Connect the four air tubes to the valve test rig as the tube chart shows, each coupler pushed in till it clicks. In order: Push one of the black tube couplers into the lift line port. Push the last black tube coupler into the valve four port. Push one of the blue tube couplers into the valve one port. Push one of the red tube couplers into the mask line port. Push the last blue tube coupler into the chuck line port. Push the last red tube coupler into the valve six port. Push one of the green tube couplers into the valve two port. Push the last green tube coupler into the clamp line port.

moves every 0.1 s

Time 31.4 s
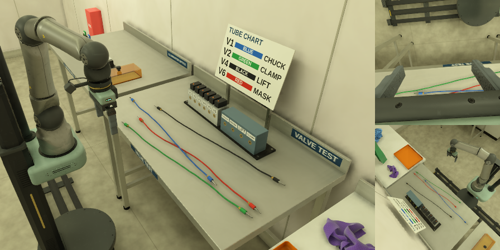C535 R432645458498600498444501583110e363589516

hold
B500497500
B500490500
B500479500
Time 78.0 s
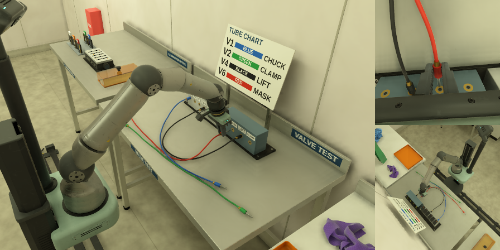C535 R535711535520597513444501583013e465614471

hold
hold
hold
hold
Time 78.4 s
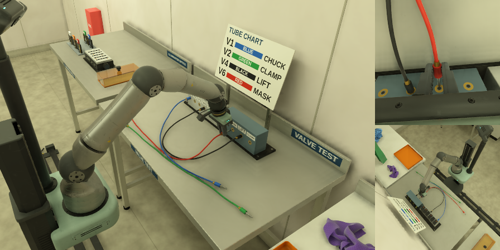C535 R536711536520597513444500583013e466614471

R501500500
R503500501
R505500502
R505500503
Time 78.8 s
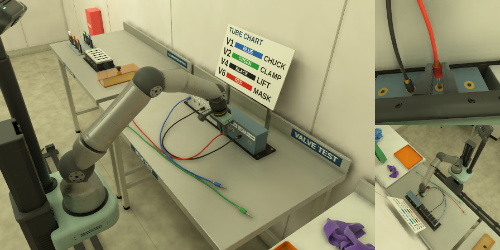C535 R537711536520597513444500583013e466615471

R504501503
R504501503
R505500503
R505500503
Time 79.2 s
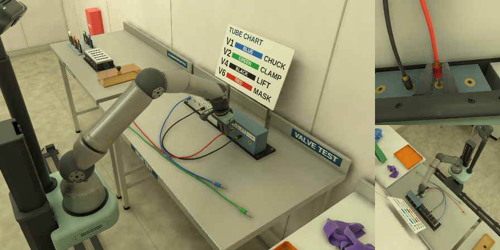C535 R539712537520597513444500583013e468617472

R504500502
R504500502
R505500503
R506500503
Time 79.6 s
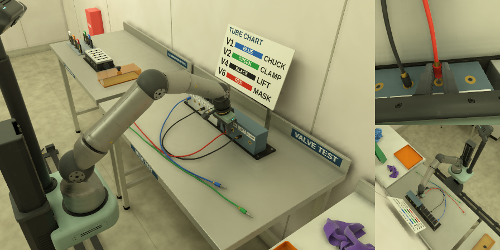C535 R540712539519597513444500583013e469618473

R506500504
R506500503
R506500504
R507500504500500499500
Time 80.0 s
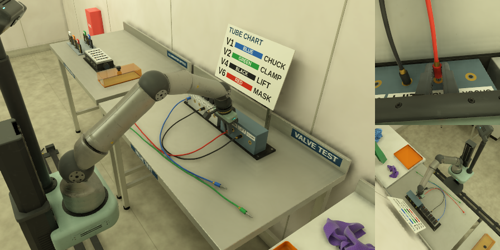C535 R542712540519597512444500583013e470620474

R508500505
R508500505
R508500505
R508500505
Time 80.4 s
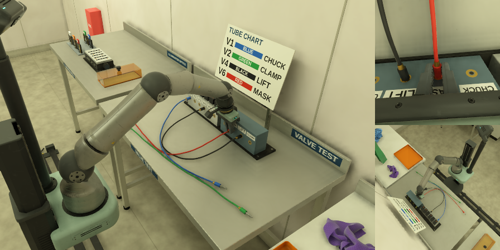C535 R544712541519597512444501583013e471622475

R508500505
R510500506
R512500508
R502501501501500498500
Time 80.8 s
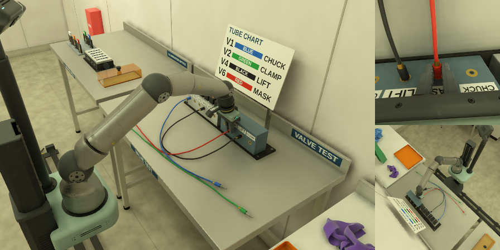C535 R544712541517598511444501583014e472623476

hold
hold
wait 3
R500500500500500500500
hold
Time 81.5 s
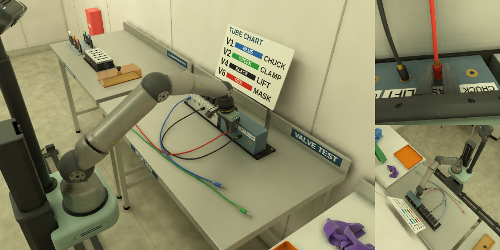C535 R544712541519598512444501583013e471622476

hold
hold
R500500500500500500519
hold
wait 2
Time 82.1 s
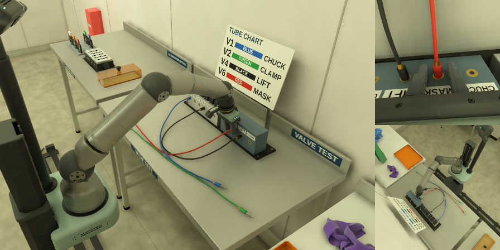C535 R544712541519598512444501583032e471622476

R499495499501500499500
R496483497501501499500
R492473491500505499500
R486472483500511500500
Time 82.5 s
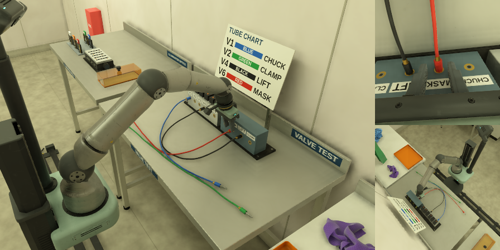C535 R542705539520597512447501585032e467617474

R483476474500516500500
R482482466500518500500
R483488463500518500500
R485493460500518500500
